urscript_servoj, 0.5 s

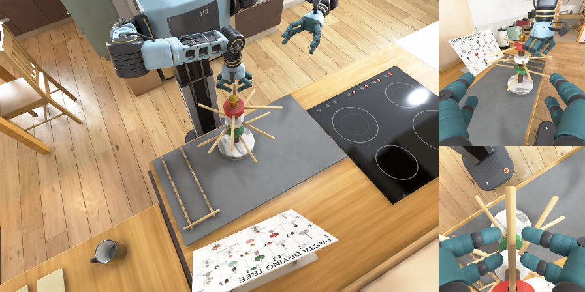R joints 113 11 -103 110 109 -74 34, 334 45 265, 0 3 -100, 51 86 2, 21, tips 19 -19 109, 19 18 108, -19 18 108, -19 -18 108. L joints 112 130 -110 122 -31 73 -172, 321 333 347, 41 -87 -27, -91 -42 -4, 100, tips 19 58 131, 19 -58 131, -19 -58 131, -19 58 131. Torso joints 864. Base. Camera 886 -229 939, -46 14 -88, 44 89 -9
servoj([1.9728, 0.1887, -1.7932, 1.9159, 1.8993, -1.2875, 0.6015]) # right
rq_move(208) # right
set_thumb([0.019, -0.019, 0.109]) # right
set_index([0.019, 0.018, 0.108]) # right
set_middle([-0.019, 0.018, 0.108]) # right
set_ring([-0.019, -0.018, 0.108]) # right
servoj([1.9593, 2.2720, -1.9167, 2.1328, -0.5463, 1.2755, -2.9933]) # left
rq_move(28) # left
set_thumb([0.019, 0.058, 0.131]) # left
set_index([0.019, -0.058, 0.131]) # left
set_middle([-0.019, -0.058, 0.131]) # left
set_ring([-0.019, 0.058, 0.131]) # left
set_torso([0.864])
set_base([0.000, 0.000, 0.0000])

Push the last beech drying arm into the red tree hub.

servoj([1.9994, 0.2663, -1.7636, 1.9459, 1.9700, -1.3536, 0.4551]) # right
rq_move(211) # right
set_thumb([0.019, -0.017, 0.108]) # right
set_index([0.019, 0.016, 0.108]) # right
set_middle([-0.019, 0.016, 0.108]) # right
set_ring([-0.019, -0.016, 0.108]) # right
servoj([1.9587, 2.2730, -1.9186, 2.1345, -0.5475, 1.2739, -2.9945]) # left
rq_move(27) # left
set_torso([0.865])
set_base([0.000, 0.000, 0.0002])
